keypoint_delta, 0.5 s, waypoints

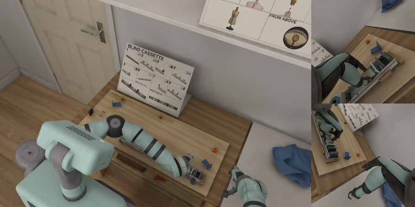R 316 987 373, 0 100 -1, 9 0 100, 74, tips 13 -4 104, 17 81 107, 3 83 105. L 143 1064 471, 1 100 -1, -51 0 -86, 10, tips 13 -23 104, 14 -53 105, 5 -38 53. Base. Camera 1128, 0 78 62, 100 0 0

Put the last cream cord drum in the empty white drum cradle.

R500500500500500495500500504t500500500i500503498m500500500 L499504500502500505498500497t500501500i500499500m500500500 B500500500
